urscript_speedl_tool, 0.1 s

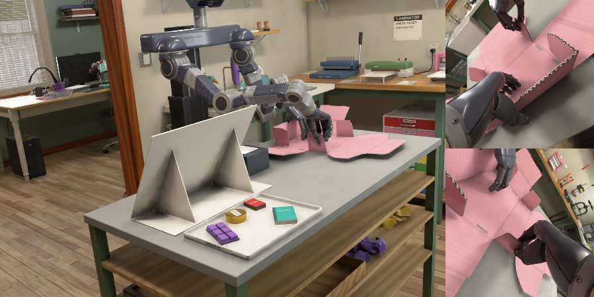R 331 482 1738, 15 98 -12, 63 0 78, 0, tips 15 42 123, 20 54 125, 4 54 125, -12 49 122, -27 50 109. L 269 513 1966, -9 99 8, -68 -12 73, 69, tips 15 -8 125, 21 -93 125, 4 -92 125, -13 -87 122, -28 -89 109. Base. Camera 1385, -2 27 96, 100 9 0

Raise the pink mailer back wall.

speedl(in_tool([0.002, 0.004, 0.002, 0.00, 0.00, 0.00]), a=5) # right
rq_move(254) # right
set_thumb([0.000, 0.000, 0.000]) # right
set_index([0.000, 0.000, 0.000]) # right
set_middle([-0.002, -0.018, -0.005]) # right
set_ring([0.000, -0.017, -0.009]) # right
set_little([0.000, -0.009, 0.000]) # right
speedl(in_tool([0.000, 0.000, 0.000, 0.00, 0.00, 0.00]), a=5) # left
rq_move(72) # left
set_thumb([0.000, 0.000, 0.000]) # left
set_index([0.000, 0.000, 0.000]) # left
set_middle([0.000, 0.000, 0.000]) # left
set_ring([0.000, 0.000, 0.000]) # left
set_little([0.000, 0.000, 0.000]) # left
set_base([0.000, 0.000, 0.00])
